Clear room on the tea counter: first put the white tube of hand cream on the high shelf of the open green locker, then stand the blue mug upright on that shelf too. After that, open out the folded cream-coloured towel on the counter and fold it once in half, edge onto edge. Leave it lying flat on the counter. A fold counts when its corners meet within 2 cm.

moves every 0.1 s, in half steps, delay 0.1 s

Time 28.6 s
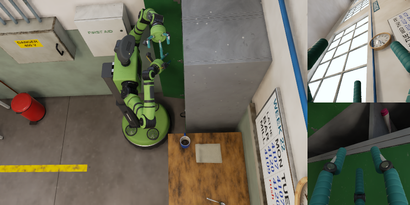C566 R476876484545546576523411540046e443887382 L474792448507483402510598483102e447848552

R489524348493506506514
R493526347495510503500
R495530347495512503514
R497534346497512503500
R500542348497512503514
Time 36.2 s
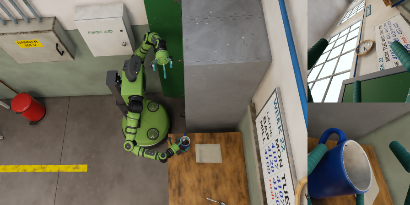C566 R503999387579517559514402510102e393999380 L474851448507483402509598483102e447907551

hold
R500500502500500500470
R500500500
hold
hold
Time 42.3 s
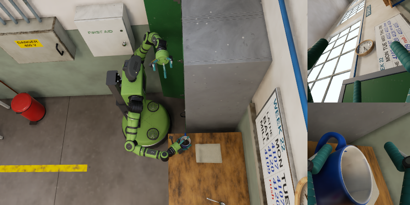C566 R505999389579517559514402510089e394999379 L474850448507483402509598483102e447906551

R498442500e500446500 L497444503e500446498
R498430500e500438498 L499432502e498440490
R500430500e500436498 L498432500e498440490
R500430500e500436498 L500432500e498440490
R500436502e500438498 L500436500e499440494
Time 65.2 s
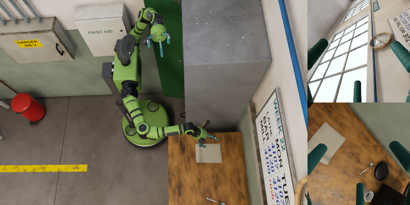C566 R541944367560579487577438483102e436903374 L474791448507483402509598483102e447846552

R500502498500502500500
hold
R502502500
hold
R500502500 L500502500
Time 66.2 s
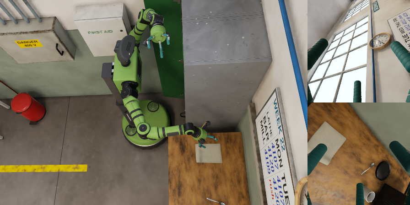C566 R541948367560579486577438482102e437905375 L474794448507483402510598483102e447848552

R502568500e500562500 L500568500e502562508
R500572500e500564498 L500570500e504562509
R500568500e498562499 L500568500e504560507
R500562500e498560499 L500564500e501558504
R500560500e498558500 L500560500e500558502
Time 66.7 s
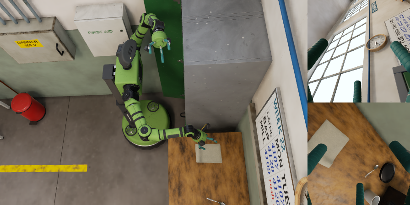C566 R541960367560579486577438482102e437916375 L474806448507482402510598483102e447860553

R500558500e500558500 L500558500e500558498
R500558500e498558500 L500558498e500558498
R500556500e498558500 L500556500e500558498
R500558500e498558500 L500560498e500558500
R500558500e498558500 L500556500e500558498
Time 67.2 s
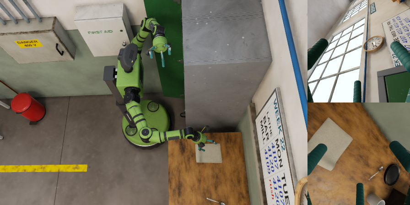C566 R541971367560579486577438482102e437927375 L474818448507482402509598483102e447871553

R500560500e500560500 L500560500e500558500
R500558500e500558500 L500556500e500558498
R500558500e500558500 L500558500e500558500
R500558500e498558500 L500558500e500558500
R500558500e498558500 L500560500e500558500
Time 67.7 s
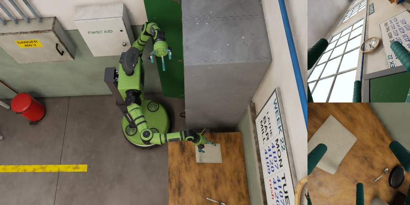C566 R541983367560579486577438482102e437938375 L474829448507482402510598483102e447882553

R500558500e498558500 L500558500e500558500
R500556500e498558500 L500556500e500558498
R500556500e500558500 L500556500e500558498
R500558500e500558500 L500558500e500558498
R500560500e500560500 L500560500e500558500
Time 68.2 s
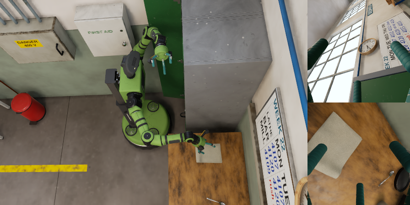C566 R541994367560579486577438482102e437949375 L474840448507483402510598483102e447893553

R500558500e500558500 L500558500e500558500
R500554500e500556500 L500554500e499556496
R500544500e498554500 L500544500e495556489
R500532500e500542500 L500532500e495542489
R500518500 Le496526491
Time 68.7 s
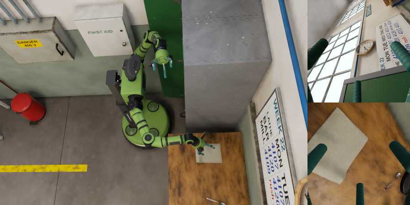C566 R541999367560579486577438482102e437960375 L474850448507483402509598483102e447904553

hold
L498504500
hold
hold
hold
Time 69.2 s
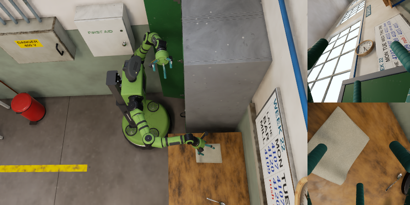C566 R541999367560579486577438482102e437964375 L473852448507483402510598483102e447907552

E499500
E484503
E455508
E421514
E397518
E393519
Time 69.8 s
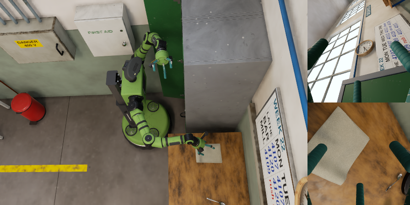C566 R541999367560579486577438482102e437964375 L473852448507483402510598483102e447907552

E410516
E442510
hold
hold
hold
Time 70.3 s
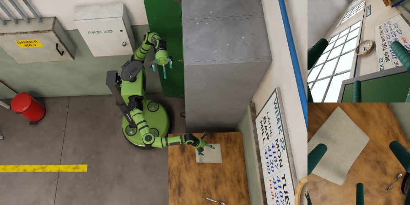C566 R541999367560579486577438482102e437964375 L473852448507483402510598483102e447907552

hold
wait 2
R506520497
R514544494499498499500
R525578488500496500500
R534602485
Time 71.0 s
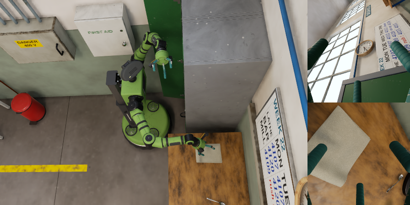C566 R542999366560579486577438483102e437964375 L473852448507483402510598483102e447907552

R534606485500496500500
R528598488499496499500
R518578492
R511564494
R506554497
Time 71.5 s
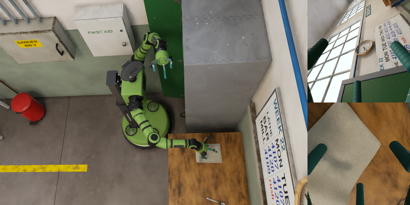C566 R548999364561579488577438485102e444970377 L474852448507483402509598483102e447907552

R499550499500500500500
R479538502501502501500
R458526507500504503500e466496484
R435512510500508503500 L500500500
R420506512502510504500
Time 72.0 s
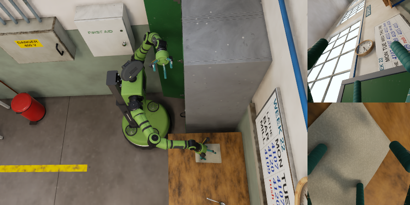C566 R545999364560579487577438484102e444972377 L474852448507483402509598483102e447907552

R411506512502510504500
R411506512503510506500
R411506512502510504500
R411506512503512506500
R411506512503512506500
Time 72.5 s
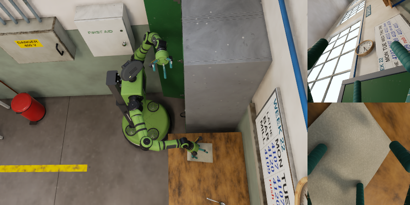C566 R529999366558580484577440479102e430972372 L474852448507483402510598483102e447907552

R410506514503512506500
R411506512500510506500
R413502511500510506500
R428482509502508504500
R445458506502504504496
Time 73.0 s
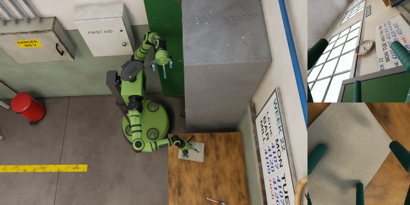C566 R512999369554582481577443473102e415975369 L474852448507483402510598483102e447907552

R476442502500490506500
R501442499499474507496
R520456497500460508500
R528470494500454508497
R531482494499450510500
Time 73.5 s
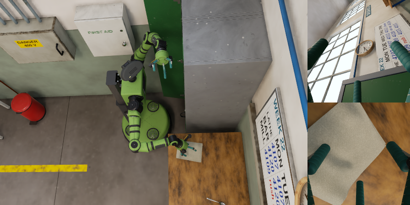C566 R509999369553584487582446482092e409976369 L473852448507483402510598483102e447907552

R531486494497448509500
R531488494497448509500
R531488494499448507495
R531488494500448508500
R531490494499448510497
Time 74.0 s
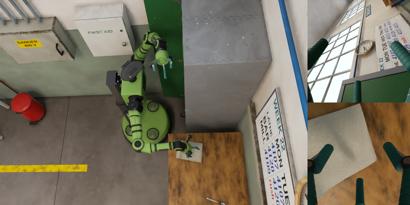C566 R515999368549587504586451511087e416973369 L474852448507483402510598483102e447907552

R531488494499448510500e565476512 Le499500499
R531488494497448509500e570472517
R530488492497448509500e571474521
R527488492497450509497
R522490494499458507500
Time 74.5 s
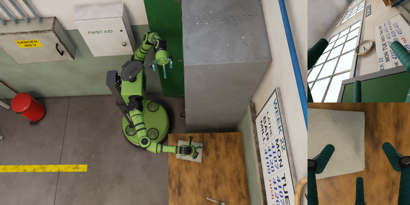C566 R521999366539590518580457541081e428969371 L474852448507482402509598483102e446907552

R517494497499468504500
R510496498
hold
R501498499500496500500
hold
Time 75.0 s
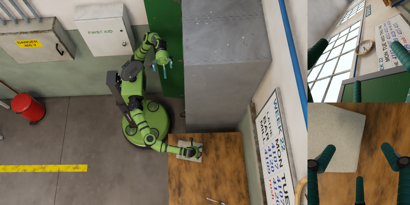C566 R523999366533591524573459555080e438967375 L474852448507483402509598483102e446907552

hold
hold
R501520496497506503500
R501540493497510506500
R501556493496512507500
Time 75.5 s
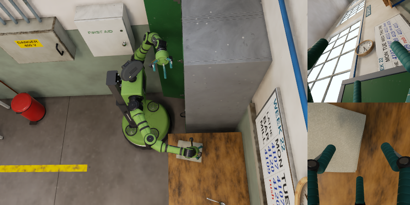C566 R523999365533591524574459554080e438967375 L474852448507483402510598483102e446907552

R503560491497512506500
R503556494
R501548496
R499542499
R499536499
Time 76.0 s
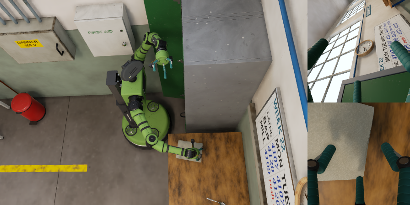C566 R524999364531593521578463550080e440970376 L474852448507483402509598483102e446907552

R500526500
R500516500500500500490
R499506499
R494502497499500501481
R493502496
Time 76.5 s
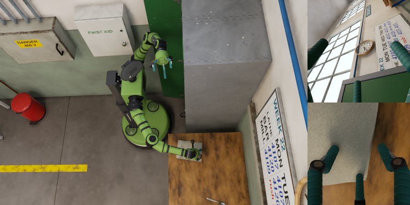C566 R524999364532593520578463550067e441972376 L473852448507483402510598483102e446907552

R491502495501500501489
R491504495
R491504495501500501489
R491504495
R491504495500500500500
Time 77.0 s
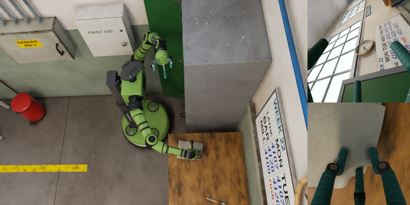C566 R522999363531593520578463550039e439972375 L473852448507483402510598483102e446907552

R493504496
hold
hold
hold
hold
R497494497
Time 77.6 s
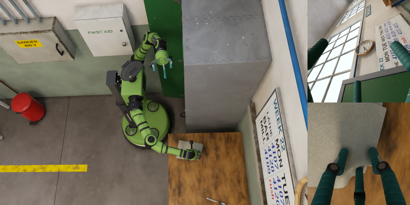C566 R521999363532593520578462550039e438972375 L473852448507483402510598483102e446907552

R494486497500500503490
R493486496501500501490
R493492496501500501490
R493498496500500500490
R493504496500500500490
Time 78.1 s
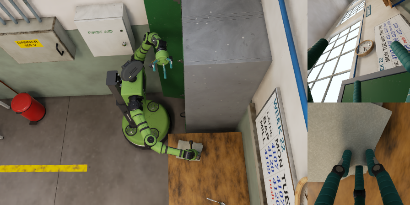C566 R520999362531593520578463550025e438971374 L474852448507483402510598483102e446907552

R493506496500500500490
R494508494500500500491
R496506496500500500495
R497504497500500500495
R499502499500500500495
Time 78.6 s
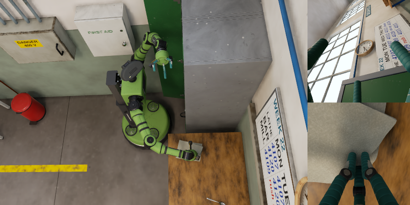C566 R519999362531593520578463550010e437972374 L474852448507483402510598483102e446907552

hold
hold
R500502500
hold
R500504500
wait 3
R497488500
R494472500
R489454500
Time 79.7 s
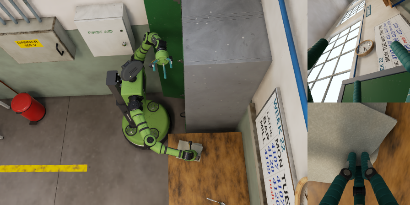C566 R519999362531593520578463550010e436972374 L474852448507483402509598483102e446907552

R487442502501502499500
R482434502503502494500
R479428505505504491500
R472424506507508487500
R468422508509510484500
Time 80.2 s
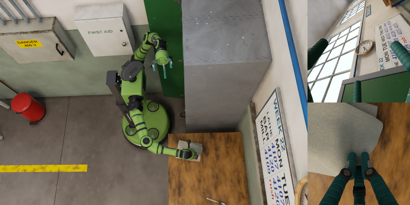C566 R516999362534592521578460549010e431970372 L474852448507482402509598483102e446907552

R470432508509508484500
R475446506510506487500
R485466505505504491500
hold
hold
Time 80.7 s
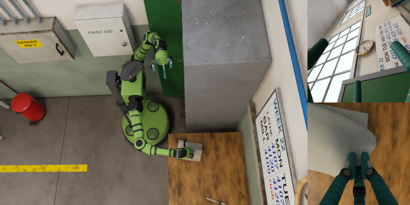C566 R511999363543587524576451542010e421971370 L473852448507483402510598483102e446907552

hold
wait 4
R501498499
hold
hold
hold
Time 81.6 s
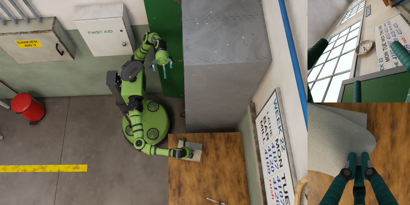C566 R511999363543587524576451542010e420971369 L474852448507483402510598483102e446907552

hold
R490482505503504494500
R480462509504508490500
R466434515508512483500
R455412521509516479500
R450394527511520474500
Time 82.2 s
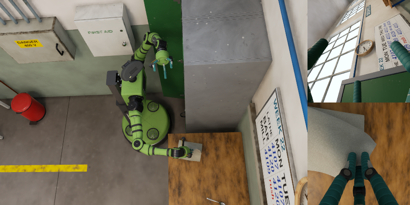C566 R509999364548585524575447539010e416972369 L474852448507483402509598483102e446907552

R448386531512522473500e431536503
R451384537512524473500e441538504
R456384541511526471500
R462384546511528471500
R465384552508528472500
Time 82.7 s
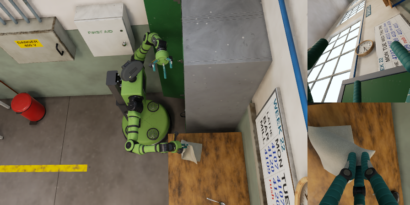C566 R499986370565573521569432524009e402978369 L474852448507483402510598483102e446907551

R470384557506530473500
R475384561505532472500
R479388566504534473500
R481392570504534473500
R484396575502536474500
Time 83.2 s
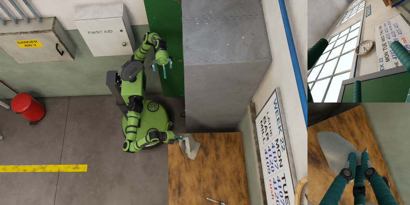C566 R494963380580559508558419508009e399980369 L474852448507483402510598483102e446907552

R487398581501538476500
R491406585499538477500
R494412585499538480500
R498428572500532483500
R497446555500524486500
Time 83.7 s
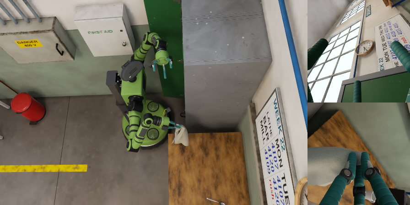C566 R491944396588546488545411495009e408970369 L474852448507483402510598483102e446907552

R499466533
hold
R499494504
R499498501500502500500
hold
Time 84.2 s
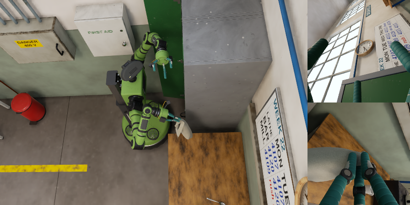C566 R491937403589540478539408490009e416962370 L474852448507483402510598483102e446907552

hold
R500500500
hold
hold
hold
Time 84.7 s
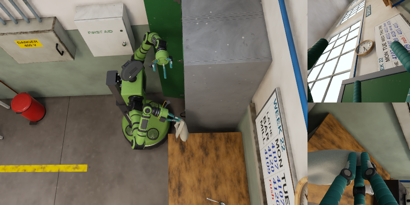C566 R490937403589540478539409490009e417962370 L474852448507483402510598483102e446907552

hold
hold
hold
hold
hold
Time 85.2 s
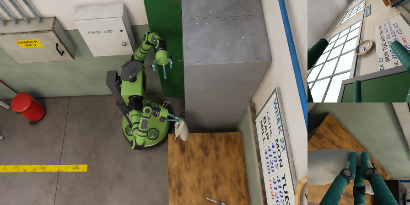C566 R491937403589541478539409490009e417962370 L474852448507483402509598483102e446907552

hold
hold
hold
hold
hold
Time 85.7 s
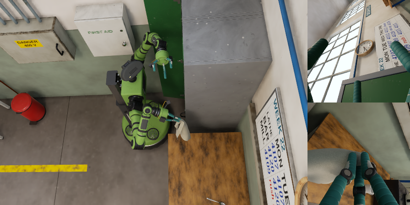C566 R491937403589541478539409490009e417962370 L474852448507483402509598483102e446907552

hold
hold
hold
hold
hold
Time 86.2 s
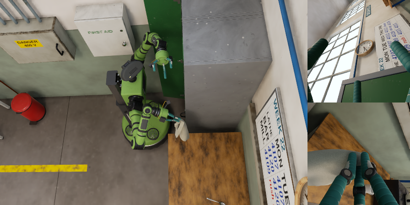C566 R490937403589541478539409490009e417962370 L474852448507483402510598483102e446907552

hold
hold
hold
hold
hold
